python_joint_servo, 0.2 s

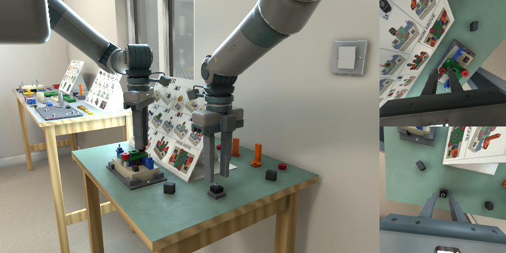R joints 75 50 -117 118 -119 62 -14, 446 -269 60, 0 0 -100, 100 4 0, 40. L joints 53 17 -93 120 -127 96 55, 365 -3 86, -1 0 -100, -73 -68 0, 30. Torso joints 917. Base. Camera -1 -801 367, 55 80 -25, 83 -56 0
right.servo_j([1.313, 0.866, -2.047, 2.061, -2.085, 1.086, -0.247])
right.gripper.move(0.040)
left.servo_j([0.932, 0.295, -1.616, 2.092, -2.215, 1.675, 0.954])
left.gripper.move(0.030)
torso.move(0.917)
base.move(0.000, 0.000, 0.000)

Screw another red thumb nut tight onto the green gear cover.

left.servo_j([0.853, 0.299, -1.530, 2.092, -2.256, 1.744, 1.295])
